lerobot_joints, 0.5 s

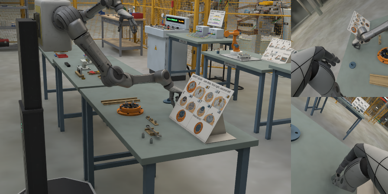R joints 30 15 -25 64 8 -51 31, 745 -235 39, 2 0 -100, 100 -1 2, 2, tips 16 38 134, 17 63 135, 7 48 72, -11 45 63. L joints 49 64 -26 129 82 -79 17, 569 212 467, 0 0 -100, -64 77 0, 104, tips 9 10 133, 25 -112 135, 6 -113 135, -11 -113 131. Torso joints 938. Base. Camera -314 -2210 743, 38 88 -28, 92 -39 2
{"right_j1.pos": 29.8, "right_j2.pos": 15.4, "right_j3.pos": -24.8, "right_j4.pos": 64.0, "right_j5.pos": 8.2, "right_j6.pos": -50.7, "right_j7.pos": 30.6, "right_grip.pos": 2, "right_thumb_x.pos": 16.4, "right_thumb_y.pos": 37.5, "right_thumb_z.pos": 134.0, "right_index_x.pos": 17.0, "right_index_y.pos": 63.4, "right_index_z.pos": 135.3, "right_middle_x.pos": 7.2, "right_middle_y.pos": 47.8, "right_middle_z.pos": 72.0, "right_ring_x.pos": -10.8, "right_ring_y.pos": 44.6, "right_ring_z.pos": 63.5, "left_j1.pos": 48.8, "left_j2.pos": 64.3, "left_j3.pos": -25.8, "left_j4.pos": 128.5, "left_j5.pos": 82.2, "left_j6.pos": -79.1, "left_j7.pos": 16.9, "left_grip.pos": 100, "left_thumb_x.pos": 8.8, "left_thumb_y.pos": 9.9, "left_thumb_z.pos": 133.1, "left_index_x.pos": 24.9, "left_index_y.pos": -112.5, "left_index_z.pos": 134.8, "left_middle_x.pos": 6.5, "left_middle_y.pos": -112.6, "left_middle_z.pos": 135.3, "left_ring_x.pos": -11.4, "left_ring_y.pos": -113.3, "left_ring_z.pos": 131.3, "t1.pos": 938.4, "forward.pos": 0.0, "left.pos": 0.0, "turn_left.pos": 0.0}

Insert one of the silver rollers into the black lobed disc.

{"right_j1.pos": 24.0, "right_j2.pos": 17.6, "right_j3.pos": -23.8, "right_j4.pos": 83.9, "right_j5.pos": 6.9, "right_j6.pos": -64.4, "right_j7.pos": 31.6, "right_grip.pos": 0, "right_thumb_x.pos": 16.8, "right_thumb_y.pos": 45.0, "right_thumb_z.pos": 131.9, "right_index_x.pos": 18.3, "right_index_y.pos": 57.1, "right_index_z.pos": 133.0, "right_middle_x.pos": 7.2, "right_middle_y.pos": 47.7, "right_middle_z.pos": 69.8, "right_ring_x.pos": -10.8, "right_ring_y.pos": 45.5, "right_ring_z.pos": 61.7, "left_j1.pos": 48.7, "left_j2.pos": 64.3, "left_j3.pos": -25.7, "left_j4.pos": 128.6, "left_j5.pos": 82.2, "left_j6.pos": -79.1, "left_j7.pos": 16.9, "left_grip.pos": 100, "left_thumb_x.pos": 8.8, "left_thumb_y.pos": 9.9, "left_thumb_z.pos": 133.1, "left_index_x.pos": 24.9, "left_index_y.pos": -112.5, "left_index_z.pos": 134.8, "left_middle_x.pos": 6.5, "left_middle_y.pos": -112.6, "left_middle_z.pos": 135.3, "left_ring_x.pos": -11.4, "left_ring_y.pos": -113.3, "left_ring_z.pos": 131.3, "t1.pos": 938.6, "forward.pos": 0.0, "left.pos": -0.1, "turn_left.pos": 0.0}
